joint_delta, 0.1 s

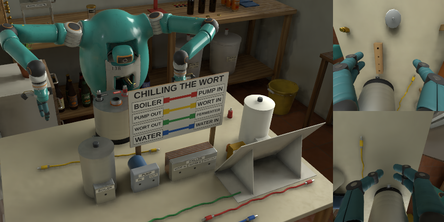R joints 79 99 -79 105 -78 77 18, 391 -453 973, 0 0 -100, -100 -9 0, 21, tips 0 -20 146, 12 19 147, -12 18 146. L joints 92 62 -84 106 -85 77 60, 444 188 940, 0 0 -100, 100 -4 0, 110, tips 0 64 145, 12 -63 147, -12 -62 147. Torso joints 485. Base. Camera 1815 -509 1877, -76 35 -55, 40 91 2

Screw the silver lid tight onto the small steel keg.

R498497498498499500500501t500500500i500500500m500500500 L454538486477479467432501t500500500i500500500m500500500 T501 B500500500
